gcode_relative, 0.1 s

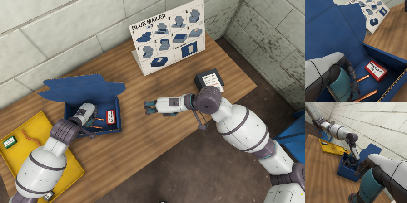R 607 -273 173, 18 29 -94, 47 81 34, 59, tips 21 18 153, 30 98 154, 6 98 154. L 751 20 47, 0 0 -100, -86 51 0, 0, tips 24 -44 133, 28 -66 135, 9 -55 81. Base. Camera 406 -161 978, 30 -13 -94, -41 -91 0

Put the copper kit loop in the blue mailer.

T1 G91 G1 X0.0 Y0.0 Z0.0 A0.0 B0.0 C0.0 S59.1
T2 G91 G1 X0.0 Y0.4 Z-8.9 A0.1 B0.2 C0.1 S0.0
